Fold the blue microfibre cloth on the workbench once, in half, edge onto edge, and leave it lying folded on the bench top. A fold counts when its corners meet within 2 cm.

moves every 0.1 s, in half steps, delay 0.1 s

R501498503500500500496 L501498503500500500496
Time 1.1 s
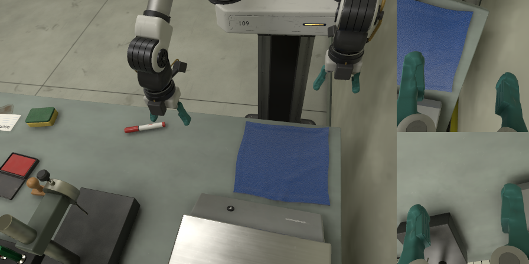C552 R459644369500600500597500474072e486554433 L560646383500600500597500474072e580537434

R512502508501508498500 L499502504502492501500
R529508515501520496489 L498508506501478503489
R547516523502534494500 L498516508503464505500
R561526532503544490490 L496526507505454506493
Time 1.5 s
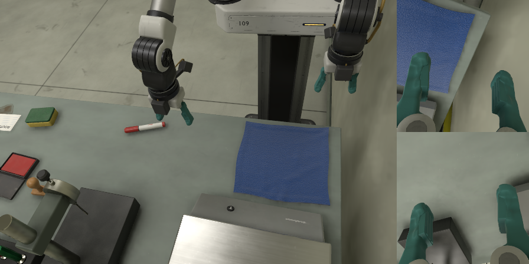C552 R462646371502600501594498465061e487553433 L560647383499600501599501484061e580538433

R569532534504550489500 L495532509506448508500
R569536534504552489493 L493536508506446508493
R571540535504552489500 L493540508506444508500
R571542535504552489494 L493540508506446506493
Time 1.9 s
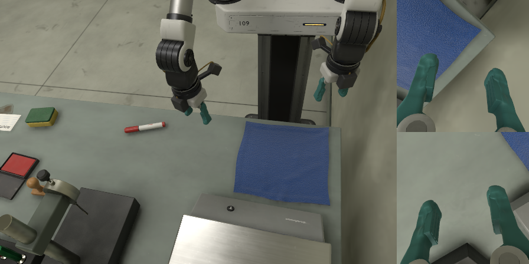C552 R476653377510600501575493434047e491551434 L558654384493600504597506522048e578540429

R568544536504552489500 L495542509506446506500
R570546537504552489493 L495544509506446508493
R571548535504550489500 L495546509504446508500
R569548534504550489496 L493546508504446508496
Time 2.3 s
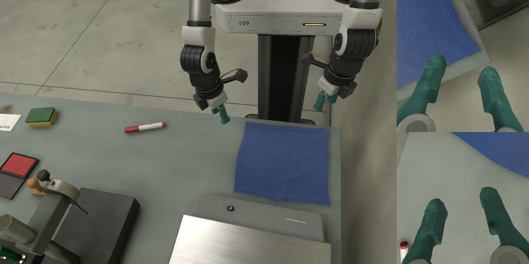C552 R491663384517598498545491411035e495551434 L557664386486599505581508558034e577544422

R569550534504552489500 L493548508506446508500
R569550534502552488500 L493548508506446508500
R569552534502552488500 L493550508506446508500
R569552534504552489500 L493552508504446508500
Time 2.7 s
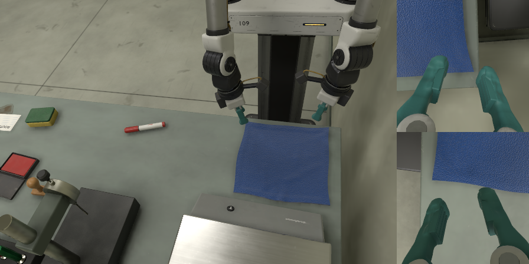C552 R505674391524597493509491401031e497553431 L555674387480598503552508585030e577549413

R559544531503544490500 L494544506505454506500
R545534525502534492500 L496532505503464505500
R525520514499520496500 L496518505501478504500
L499506504
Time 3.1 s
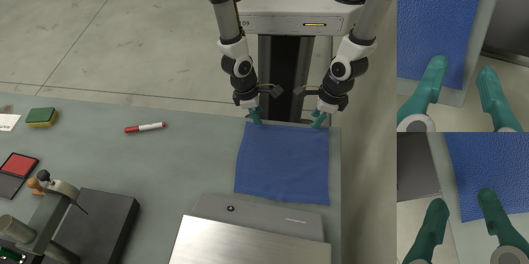C552 R516683396526596488479494402031e493559427 L554683388476597499524507597030e582557405

L499500502500498500500
hold
L499498502
hold
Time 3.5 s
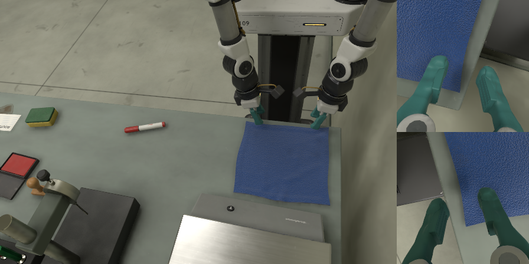C552 R517683396526596487478493403031e490560427 L554683388476597499522507597030e584558404

hold
R501498503 L501498504
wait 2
L499498502
R499508502 L498506499
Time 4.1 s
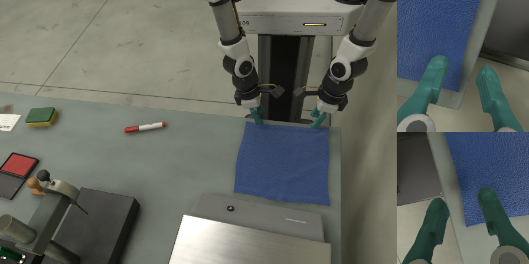C552 R517683396526596487478493403031e490560427 L554683388476597499522507597030e584558404

R500522500501500498500 L498520493
R498528499 L498528493499500502500
R500522500 L499522496
R499514502 L499512502
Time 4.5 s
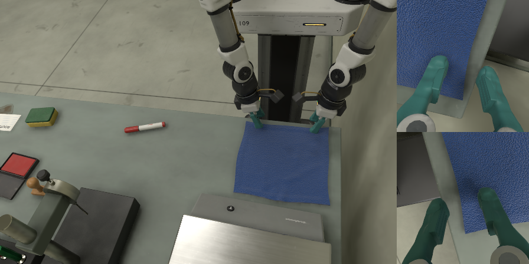C552 R516688396527595488478494403031e488564424 L554688387475597499522507597030e585562401

R501506504 L501506503
R501504504 L501504504
R499502502 L499504502
R500504500 L499504502
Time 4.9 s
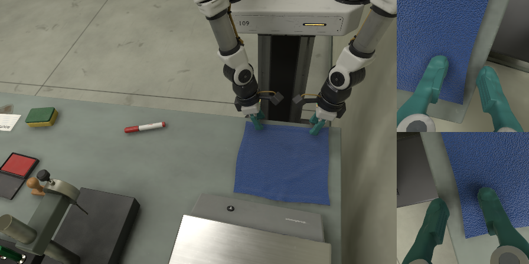C552 R517689396527595487478493403031e486566423 L554689387475597499522507597030e587564400

hold
R499502502 L501502503
R499504504 L501502503
L499504502
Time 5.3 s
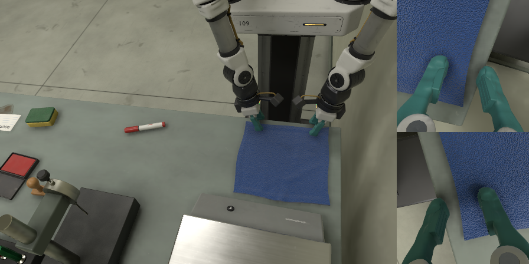C552 R517690396527595487478493403031e485567423 L554690387475597499522507597030e587565399

R501504503 L499504502
hold
R499504502 L501502503
hold
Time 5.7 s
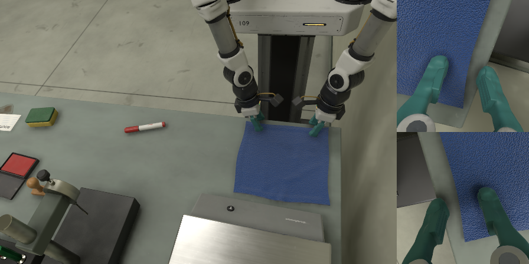C552 R517691396527595487478493403031e485568423 L554691387475597498522507597030e587566398

L499502502
hold
hold
R500504500500500500492 L499502502498500499493
R499502497 L499502497
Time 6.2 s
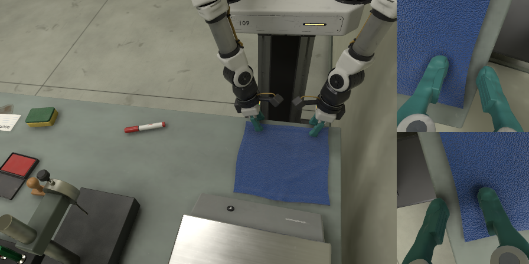C552 R517691396527595487478494403031e485568423 L554691387475597499522507597029e587566398

R498502493499500502485 L499502496500500500486
R499502491 L499502491
R497502489498500499482 L497502491500500500490
R498500493 L497500491
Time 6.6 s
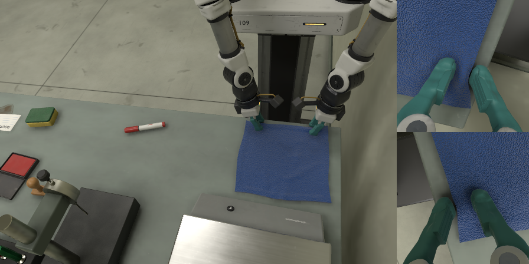C552 R516691395527596488478494403016e487568422 L554691386475597498522507597015e586566398

R498500493500500500495 L497500495500500500495
L499500496
R501500498
R500502500 L500502500
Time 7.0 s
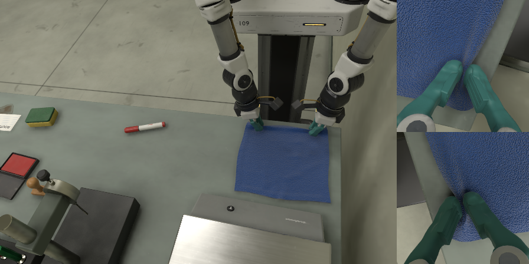C552 R516691393527595487478493403003e488568422 L553691384475597499522507597003e585566398

hold
R499502502500500500490
hold
hold
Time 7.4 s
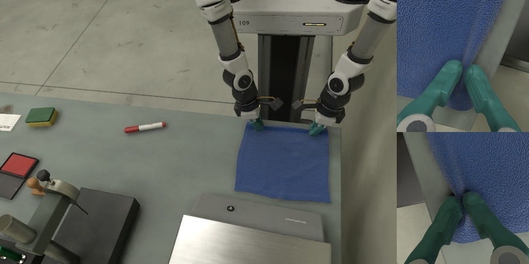C552 R516691393527595487478493403003e488568422 L553691384475597498522507597003e585566398

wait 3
R499492497 L499492496
R497480491497500501500 L497480491
R496464480 L494464479
R493452470 L493452470498502499500
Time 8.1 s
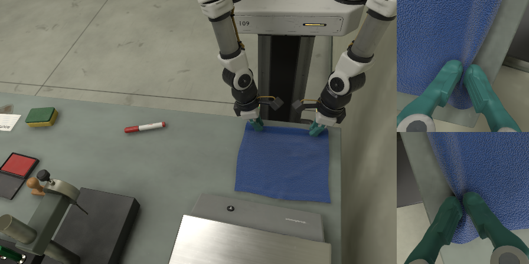C552 R516689391527595487478492403003e489566422 L553689383475597499522507597003e583565399

R490448459497500501500 L490446459496502499500
R490452453 L489452455496500501500
R493470468 L493470468
R497488489498500499500
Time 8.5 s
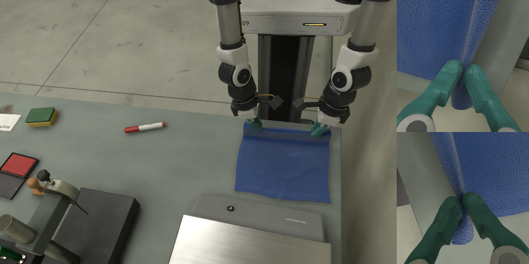C552 R514679383526595485478491403003e498560426 L551679374475597497522509597003e576558405

hold
L499498504
hold
hold
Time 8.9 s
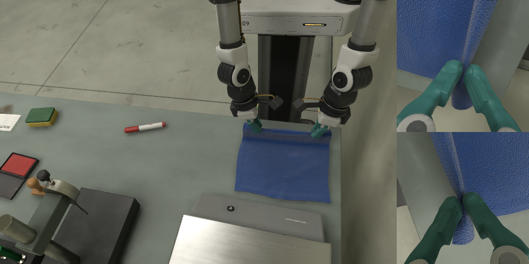C552 R513679382526595485478490403003e499559426 L551679374475597496522509597003e576557406

hold
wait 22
R496486474 L495488475498500499500
R488478444497500501500 L490478446
R483486421495500503500 L484484426496500501500
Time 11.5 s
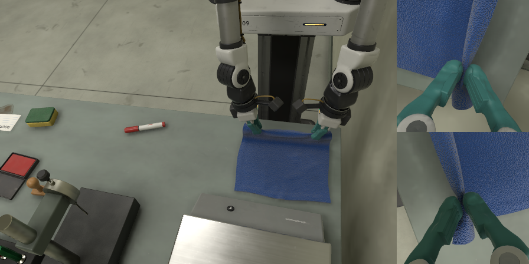C552 R513677379527595484478490403003e500559426 L550677370475597496522510597003e575557406

R481502414493500502500 L482502419494500500500
R481520414493500502500 L480520416493500502500
R480532416 L482532419493498502500
R482538425494502500500 L483536428
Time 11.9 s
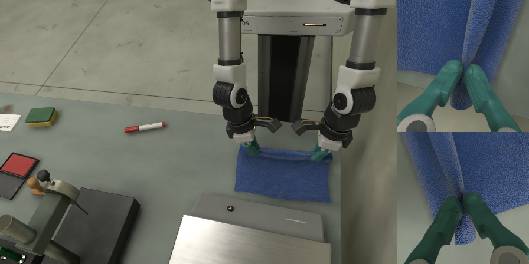C552 R509679361525595482478487403003e503567421 L546679353474596493523513597003e570563403

R486536437 L486536439496500501500
R488534452 L489534455496500501500
R491530468497500501500 L491530468
R495520482 L495520482
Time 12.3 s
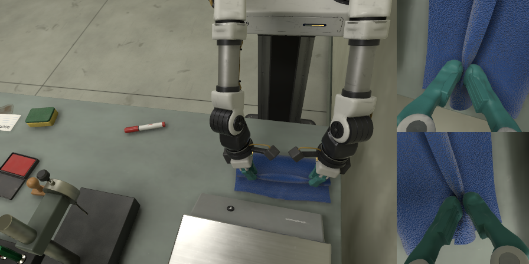C552 R506687348525595480478486404003e502581415 L543687341474596492522514596003e567576397

R499512491 L499512491
R499506497 L501506498
hold
hold
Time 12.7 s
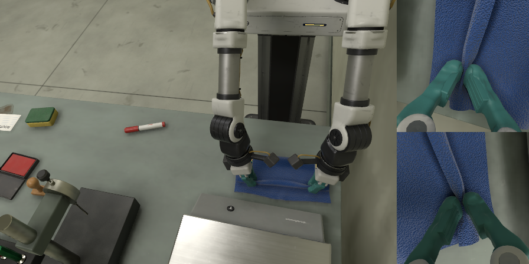C552 R506689346525595480478485404003e502586413 L543689339474596491522515596003e567580395

R499498502
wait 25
R498496499498500499512 L500496500500500500512
R497496497498500499521 L499494496497500501521
R496494492 L498494493
R497496491 L497496491
